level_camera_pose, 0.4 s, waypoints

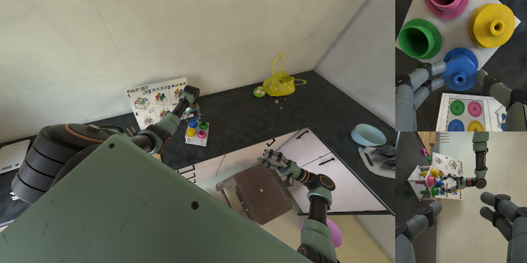R 312 586 236, -85 0 53, 0 -100 0, 52, tips 0 -35 146, 12 34 147, -12 34 147. L -32 707 544, 0 100 -2, -93 0 -37, 39, tips 0 28 145, 12 -28 146, -12 -30 146. Base. Head 32 57. Camera 837, 0 84 54, 100 0 0
R578646309415500553500400500052t500500500i500500500m500500500 L492677386500600498407500463039t500500500i500500500m500500500 B500500500 E500500

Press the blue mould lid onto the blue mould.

R578646309415500553500400500053 L492678386500600499407500463025t500483495i500514497m500513497
